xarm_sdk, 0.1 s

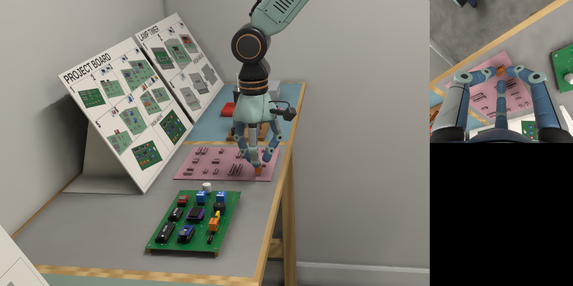R 439 -46 896, 0 0 -100, 92 38 0, 21, tips 0 -19 146, 16 9 146, -16 9 146. Camera 397 1049 1354, 11 -93 -36, -99 -9 -8
arm.set_servo_cartesian([439.1, -46.0, 895.5, 179.9, 0.0, 112.5])
arm.set_gripper_position(127)
arm.move_thumb(0.0, -18.7, 146.3)
arm.move_index(16.2, 8.8, 146.3)
arm.move_middle(-16.3, 9.2, 146.1)

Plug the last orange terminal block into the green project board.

arm.set_servo_cartesian([439.1, -45.9, 895.6, 179.9, 0.0, 112.5])
arm.set_gripper_position(179)
arm.move_thumb(0.0, -22.7, 146.3)
arm.move_index(20.2, 11.8, 146.3)
arm.move_middle(-20.3, 11.3, 146.1)
